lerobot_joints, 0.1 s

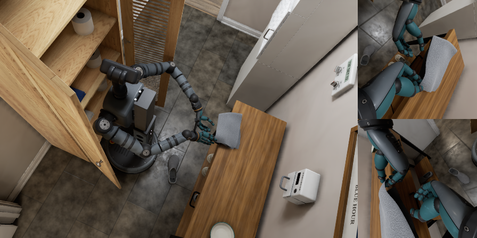R joints -52 52 -112 83 99 20 -47, -496 -185 791, -98 3 -17, 14 76 -63, 31, tips 15 24 125, 21 70 125, 4 70 125, -12 71 121, -28 72 109. L joints -67 4 -113 61 -40 -46 112, -541 -95 851, -98 -14 -15, -20 53 83, 2, tips 15 -35 126, 22 -53 126, 4 -52 126, -13 -48 123, -28 -49 109. Torso joints 603. Camera -346 549 2402, 4 -39 -92, -91 -39 13
{"right_j1.pos": -52.4, "right_j2.pos": 51.7, "right_j3.pos": -111.6, "right_j4.pos": 83.4, "right_j5.pos": 98.7, "right_j6.pos": 20.5, "right_j7.pos": -47.2, "right_grip.pos": 32, "right_thumb_x.pos": 14.9, "right_thumb_y.pos": 23.7, "right_thumb_z.pos": 124.5, "right_index_x.pos": 20.8, "right_index_y.pos": 69.8, "right_index_z.pos": 125.2, "right_middle_x.pos": 3.9, "right_middle_y.pos": 69.9, "right_middle_z.pos": 125.3, "right_ring_x.pos": -12.3, "right_ring_y.pos": 70.6, "right_ring_z.pos": 121.5, "right_little_x.pos": -27.6, "right_little_y.pos": 72.1, "right_little_z.pos": 109.5, "left_j1.pos": -66.9, "left_j2.pos": 4.0, "left_j3.pos": -112.9, "left_j4.pos": 60.7, "left_j5.pos": -40.2, "left_j6.pos": -46.4, "left_j7.pos": 111.7, "left_grip.pos": 2, "left_thumb_x.pos": 14.6, "left_thumb_y.pos": -35.2, "left_thumb_z.pos": 125.7, "left_index_x.pos": 21.8, "left_index_y.pos": -52.9, "left_index_z.pos": 126.4, "left_middle_x.pos": 4.1, "left_middle_y.pos": -52.1, "left_middle_z.pos": 126.5, "left_ring_x.pos": -13.2, "left_ring_y.pos": -47.7, "left_ring_z.pos": 122.6, "left_little_x.pos": -27.9, "left_little_y.pos": -49.3, "left_little_z.pos": 109.4, "t1.pos": 603.3}

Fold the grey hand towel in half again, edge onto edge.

{"right_j1.pos": -53.8, "right_j2.pos": 52.9, "right_j3.pos": -113.5, "right_j4.pos": 84.0, "right_j5.pos": 100.4, "right_j6.pos": 25.6, "right_j7.pos": -41.6, "right_grip.pos": 33, "right_thumb_x.pos": 15.1, "right_thumb_y.pos": 23.6, "right_thumb_z.pos": 124.5, "right_index_x.pos": 20.8, "right_index_y.pos": 69.5, "right_index_z.pos": 125.1, "right_middle_x.pos": 3.9, "right_middle_y.pos": 69.9, "right_middle_z.pos": 125.3, "right_ring_x.pos": -12.3, "right_ring_y.pos": 70.6, "right_ring_z.pos": 121.4, "right_little_x.pos": -27.6, "right_little_y.pos": 72.2, "right_little_z.pos": 109.5, "left_j1.pos": -66.8, "left_j2.pos": 4.2, "left_j3.pos": -114.0, "left_j4.pos": 61.2, "left_j5.pos": -40.5, "left_j6.pos": -47.3, "left_j7.pos": 112.3, "left_grip.pos": 0, "left_thumb_x.pos": 16.5, "left_thumb_y.pos": -55.9, "left_thumb_z.pos": 118.7, "left_index_x.pos": 20.1, "left_index_y.pos": -40.3, "left_index_z.pos": 121.4, "left_middle_x.pos": 3.9, "left_middle_y.pos": -46.3, "left_middle_z.pos": 123.4, "left_ring_x.pos": -12.9, "left_ring_y.pos": -47.3, "left_ring_z.pos": 122.0, "left_little_x.pos": -27.9, "left_little_y.pos": -49.6, "left_little_z.pos": 109.4, "t1.pos": 603.0}
